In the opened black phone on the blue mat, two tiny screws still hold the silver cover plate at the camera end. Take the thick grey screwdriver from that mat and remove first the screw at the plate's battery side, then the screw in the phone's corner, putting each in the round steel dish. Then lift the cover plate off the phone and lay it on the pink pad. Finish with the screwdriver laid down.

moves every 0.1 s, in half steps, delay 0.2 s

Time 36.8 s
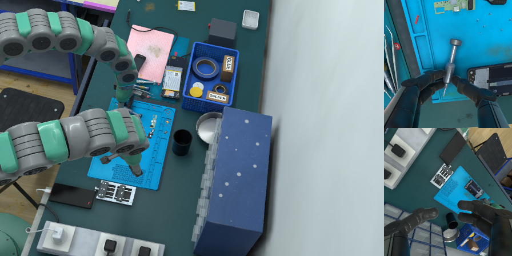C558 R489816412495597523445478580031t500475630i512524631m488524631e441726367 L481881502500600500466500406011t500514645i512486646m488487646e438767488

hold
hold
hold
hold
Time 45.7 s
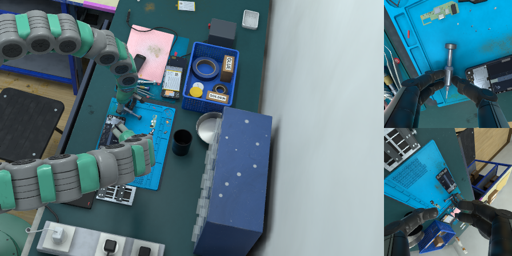C558 R487833439480578560433445550031t500475630i512524631m488524631e456751363 L483880501502600503448504414011t500514644i512487646m488486646e439766485

hold
hold
L500498500
L500496500
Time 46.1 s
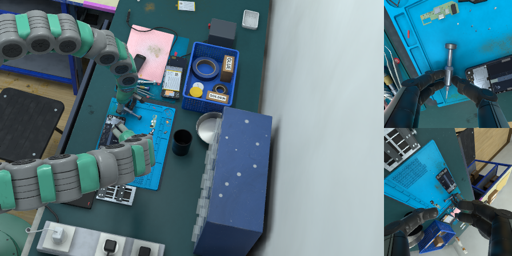C558 R487833439480578560433445550031t500475630i512524631m488524631e456751363 L483880501502600503448504414011t500514644i512487646m488487646e439766485

L500492500
L500490500
L500488500
L500488500
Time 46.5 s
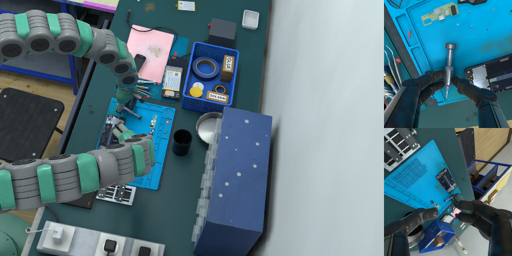C558 R487833439480578560433445550031t500475630i512524631m488524631e456751363 L483879501502600503448504414010t500514644i512487646m488487646e438765485

L500488500
hold
hold
hold
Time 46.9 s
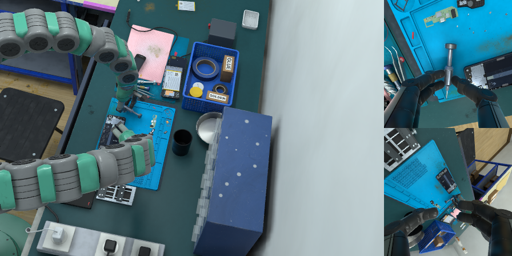C558 R487833439480578560433445550031t500475630i512524631m488524631e456751363 L483877501502600503448504414010t500514644i512487646m488487646e438764485

R501504506502498501500 L498488499
R503508513505494504500 L498474499
R506512521505490507500 L500458497
R510514526506488508500 L501448493497502497500
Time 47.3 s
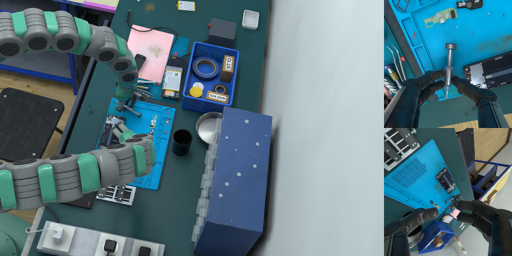C558 R487834440478576561433443547031t500475630i512524631m488524631e457753364 L483874501502600503448504414010t500514644i512487646m488487646e437762484

R505516525506488508500 L498456480489510491500
R506510518505492504500 L495472465480518486500
R501506508503496503500 L493480455476520482500
R499502504 L494478454475520480500
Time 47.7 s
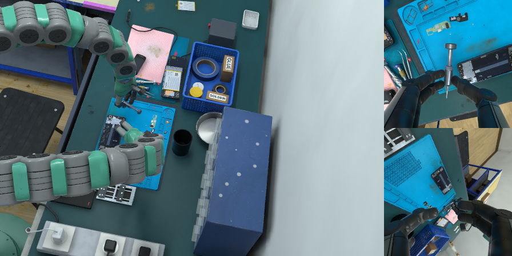C558 R489836445470573561432438540031t500475630i512524631m488524631e461758370 L483866497506600498444502417010t500514644i512487646m488487646e433756485

L493482452475522480500
L493484452475522480500
L494484451475522480500
L493482452474522481500
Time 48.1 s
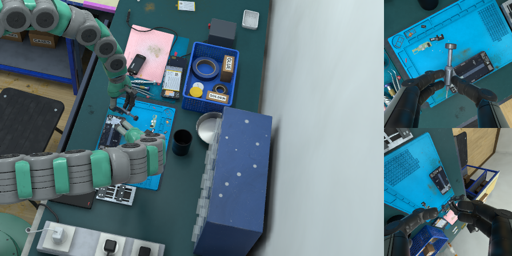C558 R488837446468572562433437539031t500475630i512524631m488524631e462760372 L481861486520595477431497428010t500514644i512487646m488487646e420753494

L493484452474522481500
L493486452475522480500
L493486452475520480500
L493486452474520481500
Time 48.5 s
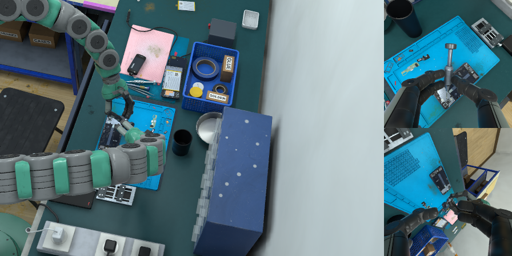C558 R488837446468572562433437539031t500475630i512524631m488524631e462760372 L480857475529586457420497440010t500514644i512487646m488487646e412757503

L495488459477518484500
L496490468483516486500
L498494477488512490500
L499496486491506492500
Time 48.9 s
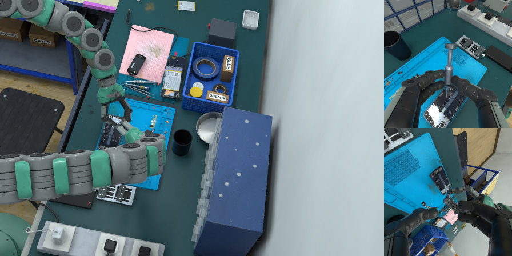C558 R488837446468572562433437539031t500475630i512524631m488524631e462760372 L479854466532574441412499452010t500514644i512487646m488487646e406765509

L498498493
L500498497497502500500
hold
L500500500500500500500
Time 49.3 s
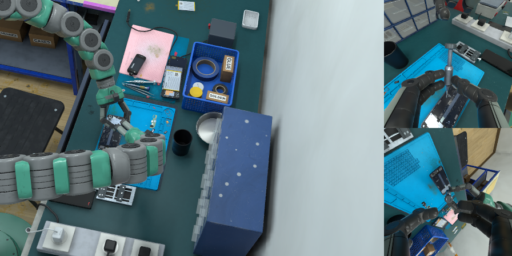C558 R488837446468572562433437539031t500475630i512524631m488524631e462760372 L479854463532571437411500454010t500514644i512487646m488487646e405767511

hold
hold
R496510507
R492522516
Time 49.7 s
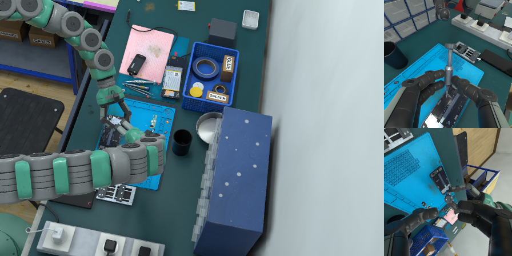C558 R488837446468572562433437539031t500475630i512524631m488524631e462760372 L479854463532571437411500455010t500514644i512487646m488487646e406767511

R483540533499500502500t500502499i500498499m500498499
R476552545t500502500
R475554546t500502499i500498499m500498499
R480546540t500504499i500496499m500496499
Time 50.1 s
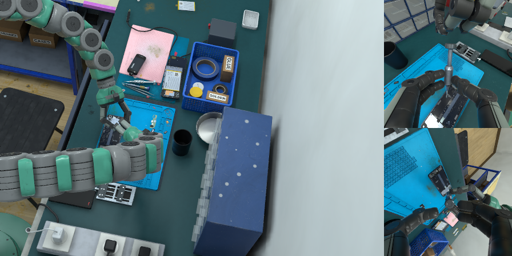C558 R485845452468572561433437539029t500476629i512522630m488522630e463764377 L479854463532571437411500455010t500514644i512487646m488487646e406767511

R484532528t500500499i500499500m500499500
R490520518t500502500i500498500m500498500
R494514513t500499501i500501501m500501501
R495512512
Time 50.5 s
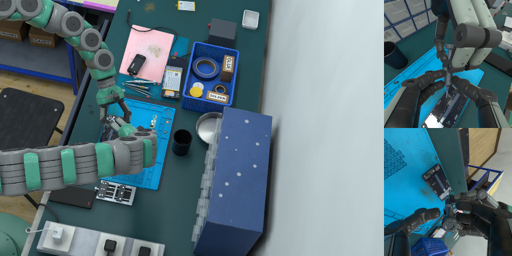C558 R482852459468572561433437539025t500478628i512520630m488520630e462768382 L479854463532571437411500455010t500514644i512487646m488487646e406767511

R498508506
R499504502
hold
hold
